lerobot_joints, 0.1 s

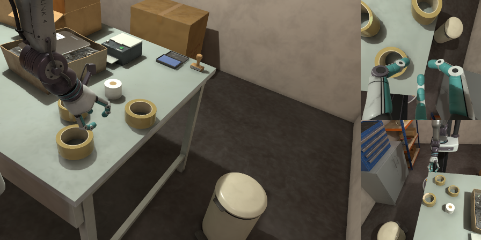R joints 7 39 143 -31 97, 403 -42 154, 48 -6 -87, -23 -97 -6, 36, tips 0 -30 122, 19 11 120, -19 11 120. Torso joints 680. Camera -4 -452 641, 71 30 -64, 49 -86 14
{"j1.pos": 7.0, "j2.pos": 39.1, "j3.pos": 143.2, "j4.pos": -31.3, "j5.pos": 97.2, "grip.pos": 30, "thumb_x.pos": 0.0, "thumb_y.pos": -30.0, "thumb_z.pos": 122.0, "index_x.pos": 18.9, "index_y.pos": 10.9, "index_z.pos": 120.4, "middle_x.pos": -18.9, "middle_y.pos": 10.9, "middle_z.pos": 120.4, "t1.pos": 680.0}

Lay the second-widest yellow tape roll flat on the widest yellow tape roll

{"j1.pos": 4.1, "j2.pos": 46.9, "j3.pos": 143.2, "j4.pos": -35.7, "j5.pos": 99.3, "grip.pos": 47, "thumb_x.pos": 0.0, "thumb_y.pos": -34.9, "thumb_z.pos": 123.8, "index_x.pos": 29.5, "index_y.pos": 17.1, "index_z.pos": 122.8, "middle_x.pos": -30.5, "middle_y.pos": 17.1, "middle_z.pos": 122.8, "t1.pos": 680.0}
